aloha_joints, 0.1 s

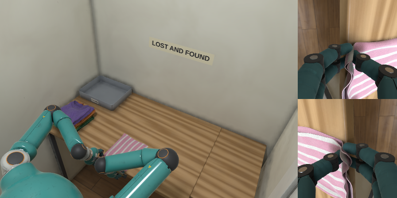R joints 136 52 -100 142 63 -82 -56, 423 -69 817, 53 0 -85, -85 0 -53, 0, tips 0 -9 143, 12 2 144, -12 1 144. L joints 114 52 -77 142 -121 100 114, 423 71 817, 53 0 -85, 85 0 53, 0, tips 0 10 145, 12 -1 147, -12 -1 147. Torso joints 329. Base. Camera -133 -526 1885, 68 38 -63, 51 -86 4
[1.982, 0.906, -1.343, 2.479, -2.118, 1.748, 1.987, 0.00, 0.000, 0.010, 0.145, 0.012, -0.001, 0.147, -0.012, -0.001, 0.147, 2.378, 0.910, -1.749, 2.473, 1.092, -1.424, -0.981, 0.00, 0.000, -0.009, 0.143, 0.012, 0.002, 0.144, -0.012, 0.001, 0.144, 0.329, 0.000, 0.000, 0.000]

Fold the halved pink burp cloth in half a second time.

[1.990, 0.909, -1.330, 2.475, -2.095, 1.748, 1.980, 0.00, 0.000, -0.021, 0.126, 0.012, 0.024, 0.131, -0.012, 0.024, 0.131, 2.388, 0.919, -1.742, 2.474, 1.107, -1.422, -0.991, 0.00, 0.000, 0.015, 0.129, 0.012, -0.016, 0.135, -0.012, -0.017, 0.134, 0.329, 0.000, 0.000, 0.000]
